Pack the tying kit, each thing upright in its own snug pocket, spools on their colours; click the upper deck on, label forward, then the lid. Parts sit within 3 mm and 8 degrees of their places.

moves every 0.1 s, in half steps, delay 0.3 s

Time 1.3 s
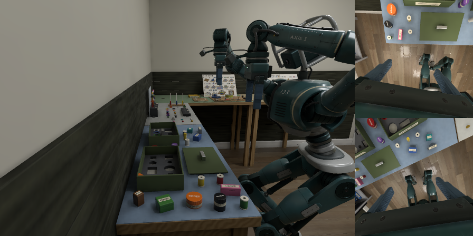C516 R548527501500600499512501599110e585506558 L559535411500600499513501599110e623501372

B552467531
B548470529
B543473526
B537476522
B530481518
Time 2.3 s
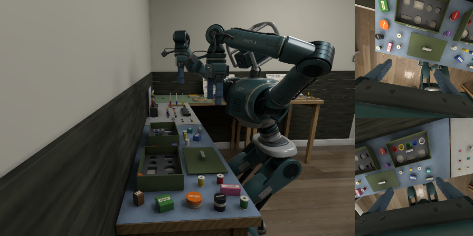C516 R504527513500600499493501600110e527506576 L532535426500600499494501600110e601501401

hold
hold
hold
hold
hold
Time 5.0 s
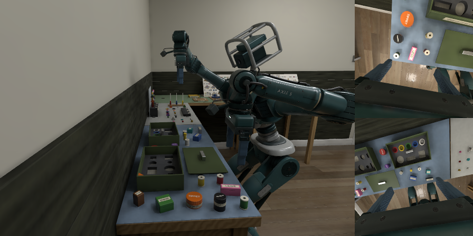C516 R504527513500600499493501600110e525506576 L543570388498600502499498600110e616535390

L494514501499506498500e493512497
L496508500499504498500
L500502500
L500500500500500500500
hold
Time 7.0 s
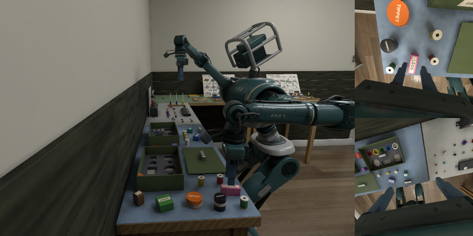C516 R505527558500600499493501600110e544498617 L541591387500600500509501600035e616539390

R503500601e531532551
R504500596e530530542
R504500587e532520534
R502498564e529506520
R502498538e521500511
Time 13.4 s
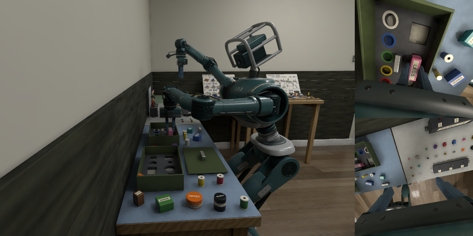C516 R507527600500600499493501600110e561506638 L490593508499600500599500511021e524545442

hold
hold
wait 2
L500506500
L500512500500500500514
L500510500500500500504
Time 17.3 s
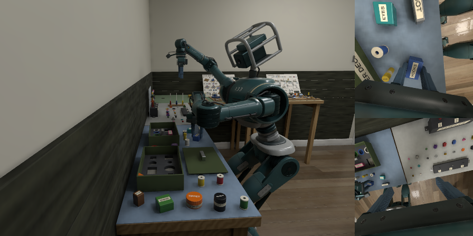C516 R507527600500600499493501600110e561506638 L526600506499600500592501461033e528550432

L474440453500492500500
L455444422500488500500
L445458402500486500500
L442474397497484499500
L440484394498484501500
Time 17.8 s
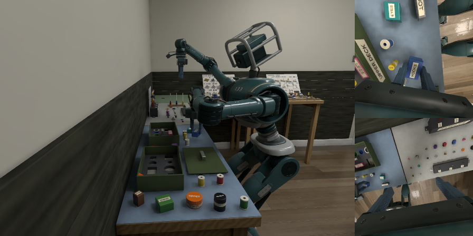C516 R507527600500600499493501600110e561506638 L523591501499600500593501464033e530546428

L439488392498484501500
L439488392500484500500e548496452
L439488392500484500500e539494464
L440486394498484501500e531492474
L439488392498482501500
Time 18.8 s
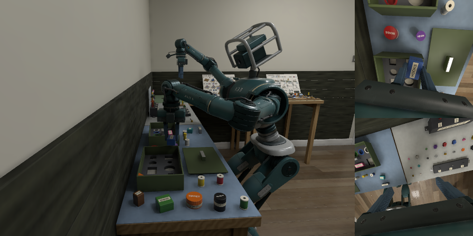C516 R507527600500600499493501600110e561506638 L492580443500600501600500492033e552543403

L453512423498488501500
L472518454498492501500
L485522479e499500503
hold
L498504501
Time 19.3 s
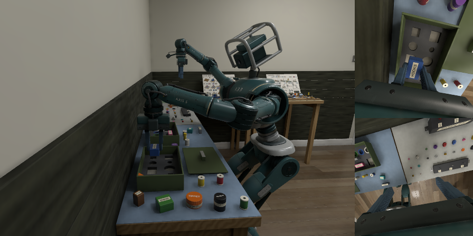C516 R507527600500600499493501600110e561506638 L479580417500600501600500506033e550543405

hold
hold
hold
hold
hold
L498520501
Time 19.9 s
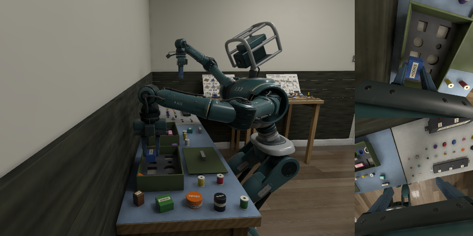C516 R507527600500600499493501600110e561506638 L477583414500600500600500507033e550543405

L500540500
L500548500
L501542502
L501530502
L500518500
L499512498
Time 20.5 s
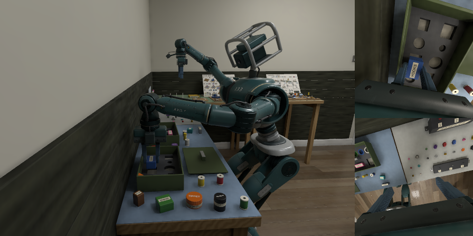C516 R507527600500600499493501600110e561506638 L477591414500600500600500507033e550546404

L502512499
L500508500
hold
hold
hold
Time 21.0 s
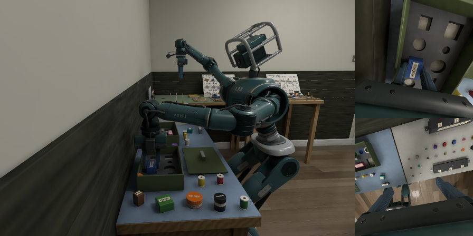C516 R507527600500600499493501600110e561506638 L477596414500600500600500508033e550548404

hold
L500506500
L502512499500500500514
L502510499500500500504
L502500499
L501472497
L504446488500496500500
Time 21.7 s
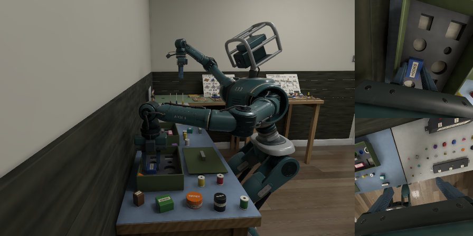C516 R507527600500600499493501600110e561506638 L477597414500600500600500508038e551549404

L513438459500490500500
L522446428500484500518
L527468406500478500500
L532490399500476500500e531490479
L533502396500476500500e532494480
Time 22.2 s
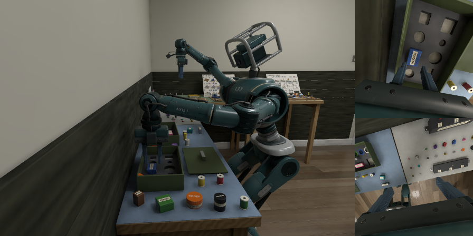C516 R507527600500600499493501600110e561506638 L479587408499600500599501512037e552546403

L533510396500476500500e521498485
L529520405499478498500
L526526416499482498500
L517528447498488501500
L508526474498494501500
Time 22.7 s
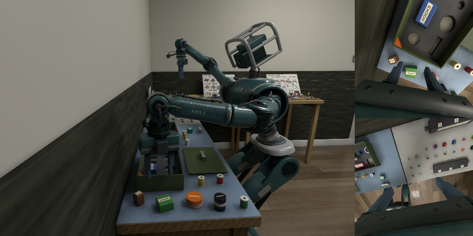C516 R507527600500600499493501600110e561506638 L488586381500600501594500534055e559544398

L502516492
hold
hold
hold
hold
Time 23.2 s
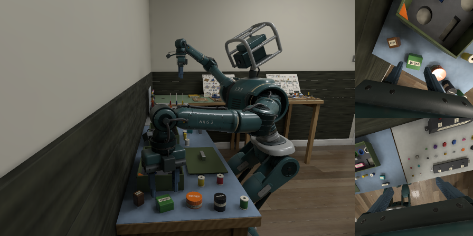C516 R507527600500600499493501600110e561506638 L491591371500600500591500541055e561546397

L499522503
L499542503
L501542502
L501528502
L499514503
L498506501500502500476
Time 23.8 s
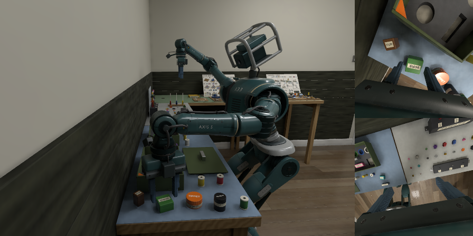C516 R507527600500600499493501600110e561506638 L491597371500600500591500541055e561547397

hold
hold
hold
hold
hold
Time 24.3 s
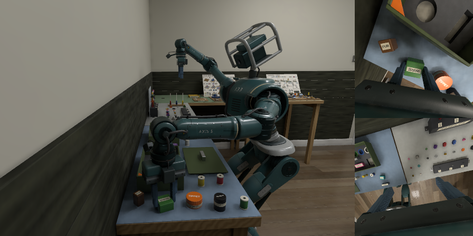C516 R507527600500600499493501600110e561506638 L491600372500600500592500540042e562549397

L500494500
L500470500
L500442504500498500500
L500420523500494500500
L500414547500490500500e506466499
L500438580500482500500
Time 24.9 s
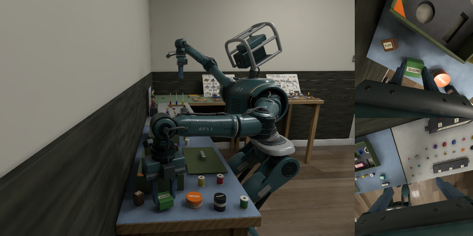C516 R507527600500600499493501600110e561506638 L491596372500600500592500540041e561548397

L500466608502474499500
L501488624502470499500
L500498627502470499500
L499504629502470499500
L499506629503470501500e473498514
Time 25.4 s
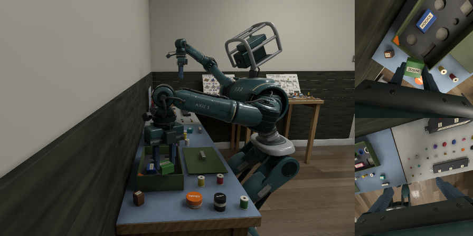C516 R507527600500600499493501600110e561506638 L491580391499600500584501555041e563543396

L498504628503472501500e469496519
L498504628502472499500e462496526
L499504629502470499500
L499502629502470499500
L498502628503470501500
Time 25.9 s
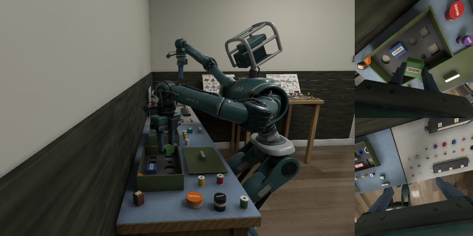C516 R507527600500600499493501600110e561506638 L490580425499600500566501575041e558543399

L497504626501470502500
L499504625500470500500
L498502628502470499500e441494569
L498502628503470501500e446488573
L499504625501470502500
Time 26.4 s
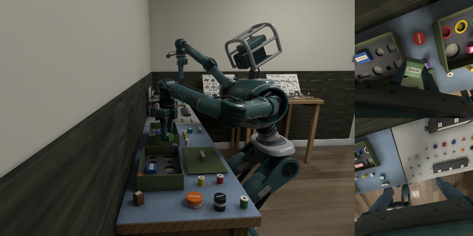C516 R507527600500600499493501600110e561507638 L489581460499600500543501590041e544543410

L499502625500470500500
L497502626500470500500
L498502628501470502500
L499502625501472502500
L498502611501474502500e481490596
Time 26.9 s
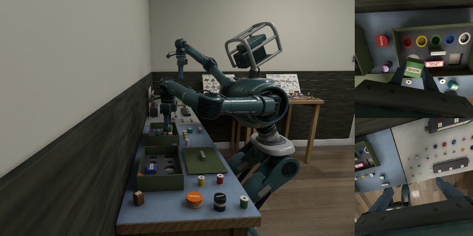C516 R507527600500600499493501600110e561506638 L487581494500600500516500599041e529541431

L499502594501478502500e491488581
L500500566503484501500
L499500540502490499500
L499500517500496500500
hold
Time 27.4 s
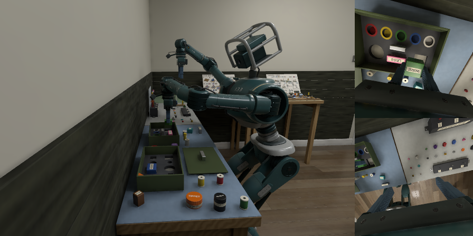C516 R507527600500600499493501600110e561506638 L487582524500600500492500600041e522539458

hold
hold
hold
hold
hold
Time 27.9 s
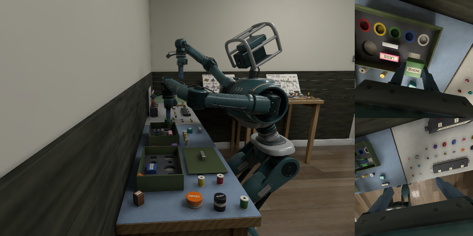C516 R507527600500600499493501600110e561506638 L486582527500600500489500599041e521539463

L498518501
L498536501
L500544500
L502540499
L500530500
L500520500
L500512500
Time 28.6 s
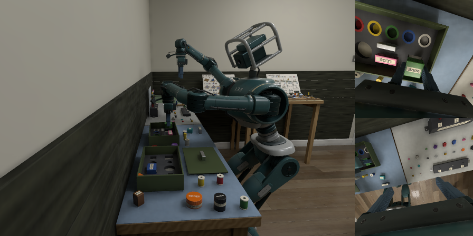C516 R507527600500600499493501600110e561506638 L486589527500600500489500599041e521543463

L500510500
L500506500
hold
hold
hold
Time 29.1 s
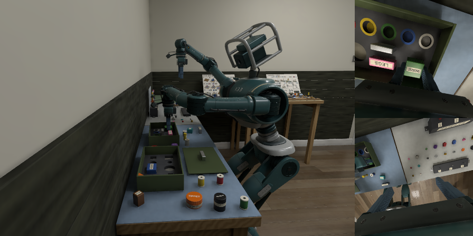C516 R507527600500600499493501600110e561506638 L486594527500600500489500599041e521546462

hold
L500508500
L500514500500500500515
L500512500500500500504
L500500500
L503472501502502499500
L505448501500508500500
L514440503500524500500e501464502
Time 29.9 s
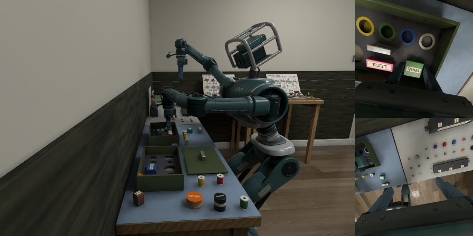C516 R507527600500600499493501600110e561506638 L486596527500600500489500599055e521547462

L525446506500542500500e502466499
L533464508500554500500
L537484508500560500500
L538496509500564500500
L538502509499564498500
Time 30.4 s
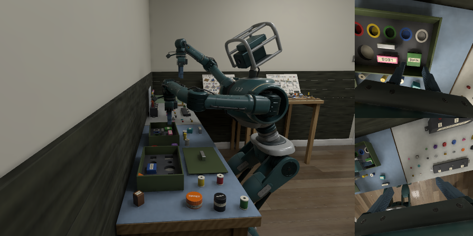C516 R507527600500600499493501600110e561506638 L489584528500600500507500600045e521540462

L537506510499562498500
L538506509500564500500
L537506508500564500500e501500497
L537504508500562500500
L537504510499562498500
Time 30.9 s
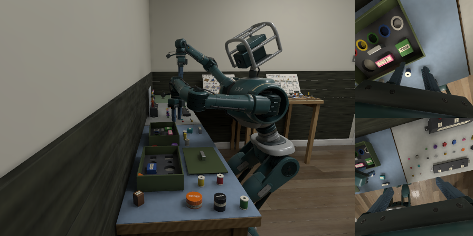C516 R507527600500600499493501600110e561506638 L499583531500600500561500579045e521541461

L538506509499564498500
L538510509500564500500
L537512508500562500500
L536516509500556500500
L529522508500548500500
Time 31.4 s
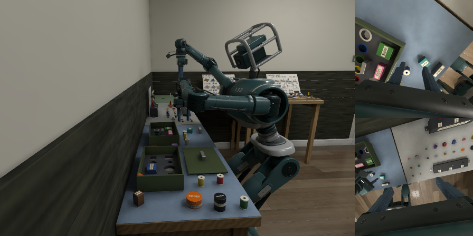C516 R507527600500600499493501600110e561507638 L509584534500600500595500531045e521542461

L519528505500532500500
L510526501499516498500
L503516501
hold
L500500500
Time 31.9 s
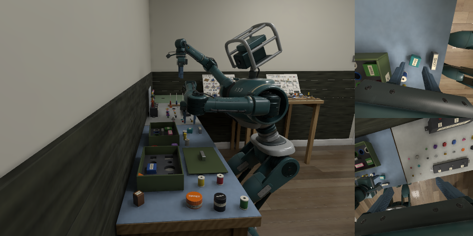C516 R507527600500600499493501600110e561507638 L518589536500600500599500484045e521546462

Le500492500
hold
hold
hold
hold
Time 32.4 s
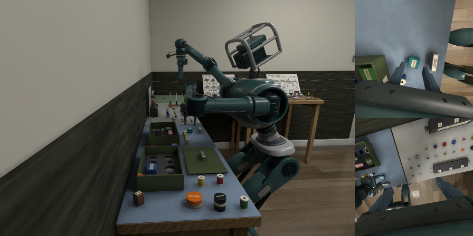C516 R507527600500600499493501600110e561506638 L518591536500600500598500482045e521547462

L500522500500504500500
L498542501
L498540501500504500500
L500528500
L501514502
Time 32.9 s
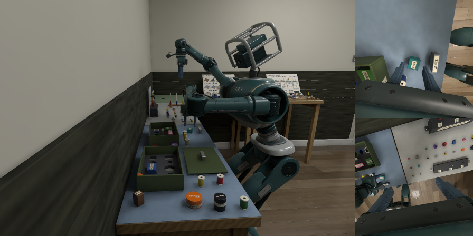C516 R507527600500600499493501600110e561506638 L518595536500600500598500481045e521547462

L500504500501500502476
L500500500
hold
hold
hold
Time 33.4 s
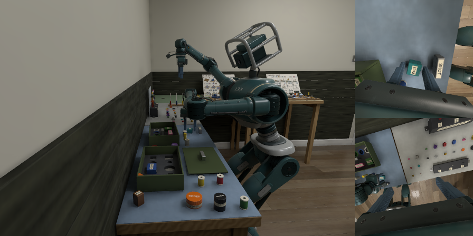C516 R507527600500600499493501600110e561506638 L518600536500600500598500480041e521551462

hold
L500496500
L499474498
L495448489500498500500
L487434459499496498500
L479436426499494498500
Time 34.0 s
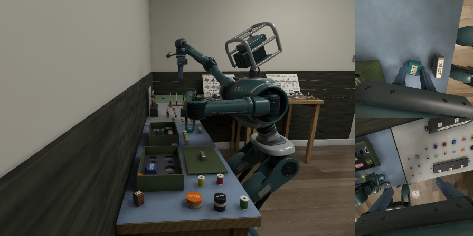C516 R507527600500600499493501600110e561506638 L518600536500600500598500480031e521551462

L472452404500492500500
L467468392500490500500e521488400
L465482385499490498500e531474397
L465488385499490498500e539472399
L466492387500490500500e544484407
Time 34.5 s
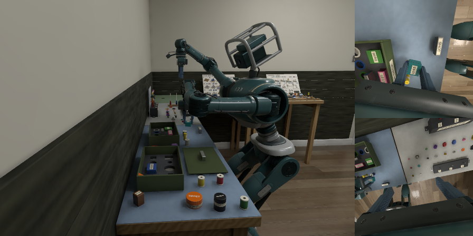C516 R507527600500600499493501600110e561506638 L514585522500600500599500484031e523544449

L465492385500490500500
L465490385498490501500
L464490384498490501500
L465490385500490500500
L464492386500490500500
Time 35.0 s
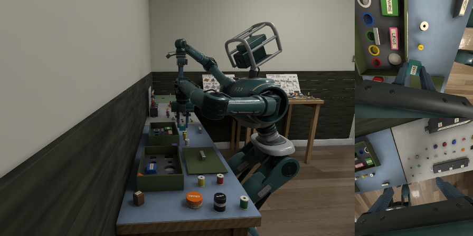C516 R507527600500600499493501600110e561506638 L505581491500600501600500493031e534540423

L462494385497490499500
L465498388497490499500e539498464
L470506401500492500500e537500468
L476514419500494500500
L483520449498496501500
